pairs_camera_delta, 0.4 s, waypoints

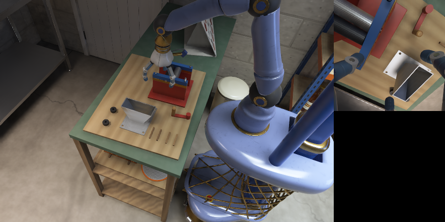R -25 -149 1057, -6 59 80, -30 76 -58, 104, tips 0 -53 147, 54 31 147, -56 33 147. Base. Camera 938, 6 -61 -79

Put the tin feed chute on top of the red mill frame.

position x=-92 y=+84 z=-50 rotation rx=-1.3 ry=+1.0 rz=+1.1 grip=+18 thumb thumb_x=+0 thumb_y=-11 thumb_z=+0 index index_x=+6 index_y=+3 index_z=+0 middle middle_x=-6 middle_y=+3 middle_z=+0 | base forward=+0 left=+0 turn_left=+0.0
